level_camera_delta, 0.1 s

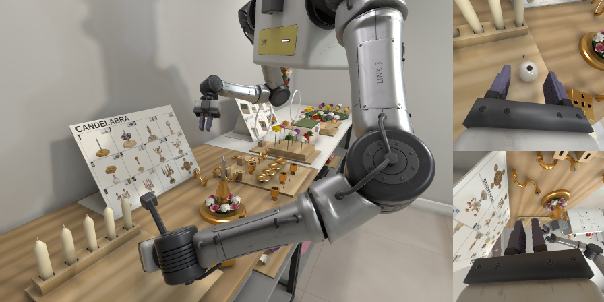R -76 272 1002, -10 82 -56, 98 0 -19, 15. L -137 399 477, -41 54 73, 87 0 49, 60. Base. Camera 473, 1 34 94, 100 -2 0

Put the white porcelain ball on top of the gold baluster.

R500500500 L497508505500500500500 B500500500
